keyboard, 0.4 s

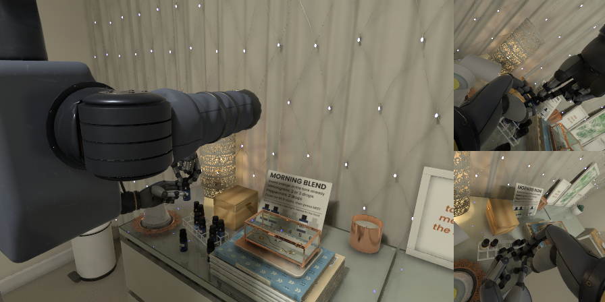R -129 331 813, 1 100 1, 100 -1 2, 11, tips 14 33 124, 23 56 125, 6 61 125, -10 43 56, -22 42 51. L -137 374 812, 99 2 -16, -16 1 -99, 18, tips 15 -30 124, 24 -63 126, 6 -63 125, -10 -43 56, -22 -42 51. Base. Camera 545, 0 28 96, 100 1 0

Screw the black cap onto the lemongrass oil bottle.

R> a1 e1 z7 thumb -3 -19 4 index 1 9 1 middle 0 14 4 L> x15
